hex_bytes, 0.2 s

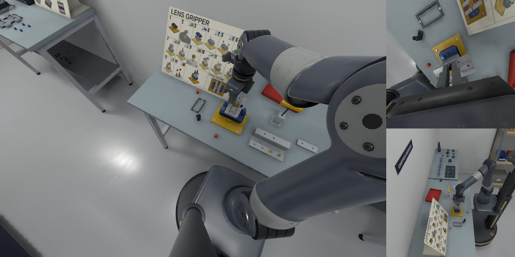R 159 467 359, 0 100 0, 64 0 77, 9. Base. Head 30 64. Camera 611, 0 90 44, 100 0 0

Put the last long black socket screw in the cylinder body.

8037F9840800800800F17800800800800800
